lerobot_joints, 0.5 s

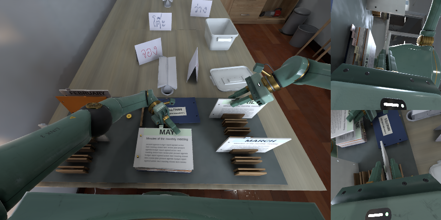R joints 93 59 -109 86 -64 64 76, 497 -266 897, 0 64 -76, 100 1 1, 26. L joints 63 -2 -99 25 -69 131 91, 374 -35 850, -78 -63 -1, -7 7 99, 5. Torso joints 319. Base. Head 2 56. Camera 145 2 1342, 56 2 -83, 3 -100 0
{"right_j1.pos": 93.0, "right_j2.pos": 59.4, "right_j3.pos": -109.4, "right_j4.pos": 86.4, "right_j5.pos": -64.0, "right_j6.pos": 64.1, "right_j7.pos": 76.5, "right_grip.pos": 23, "left_j1.pos": 63.2, "left_j2.pos": -2.0, "left_j3.pos": -98.9, "left_j4.pos": 25.5, "left_j5.pos": -68.6, "left_j6.pos": 131.2, "left_j7.pos": 91.0, "left_grip.pos": 4, "t1.pos": 318.6, "forward.pos": 0.0, "left.pos": 0.0, "turn_left.pos": 0.0, "pan.pos": 1.8, "tilt.pos": 56.1}

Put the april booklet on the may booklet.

{"right_j1.pos": 93.0, "right_j2.pos": 59.4, "right_j3.pos": -109.4, "right_j4.pos": 86.4, "right_j5.pos": -63.9, "right_j6.pos": 64.0, "right_j7.pos": 76.4, "right_grip.pos": 0, "left_j1.pos": 63.2, "left_j2.pos": -1.7, "left_j3.pos": -98.7, "left_j4.pos": 26.2, "left_j5.pos": -68.4, "left_j6.pos": 130.7, "left_j7.pos": 91.6, "left_grip.pos": 23, "t1.pos": 318.7, "forward.pos": 0.0, "left.pos": 0.1, "turn_left.pos": 0.0, "pan.pos": 1.9, "tilt.pos": 56.1}
